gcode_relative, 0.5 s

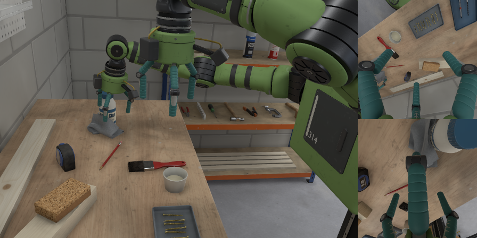R 612 -425 102, 11 -9 -99, -27 -96 6, 102. L 476 -36 301, 0 0 -100, 0 100 0, 102. Camera 558 530 538, -17 -89 -43, -99 15 7

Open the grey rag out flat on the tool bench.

T1 G91 G1 X-0.7 Y-15.5 Z-19.9 A-0.5 B-0.2 C0.0 S62.0
T2 G91 G1 X0.0 Y0.1 Z0.0
